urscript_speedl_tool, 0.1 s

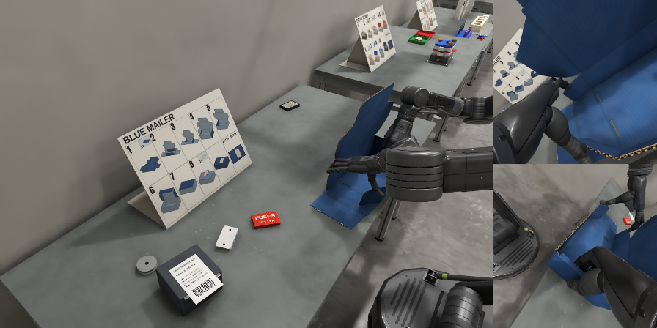R 562 734 1039, 8 99 12, -57 14 -81, 10, tips 15 36 126, 23 63 128, 3 59 122, -13 58 120, -27 63 110. L 351 704 840, -7 100 5, 75 8 -66, 96, tips 15 36 106, 22 -123 112, 11 -128 110, -12 -131 104, -31 -125 83. Base. Camera 1550, 0 60 80, 100 -1 0

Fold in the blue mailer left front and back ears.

speedl(in_tool([0.000, 0.000, 0.000, 0.00, 0.00, 0.00]), a=5) # right
rq_move(254) # right
set_thumb([0.001, 0.032, -0.010]) # right
set_index([0.000, 0.000, 0.000]) # right
set_middle([0.000, 0.000, 0.000]) # right
set_ring([0.000, 0.000, 0.000]) # right
set_little([0.000, 0.000, 0.000]) # right
speedl(in_tool([-0.016, -0.038, 0.007, 0.07, -0.03, 0.08]), a=5) # left
rq_move(0) # left
set_thumb([0.000, 0.000, 0.000]) # left
set_index([-0.006, -0.015, -0.003]) # left
set_middle([0.000, 0.000, 0.000]) # left
set_ring([0.000, 0.000, 0.000]) # left
set_little([0.000, 0.000, 0.000]) # left
set_base([0.000, 0.000, 0.00])
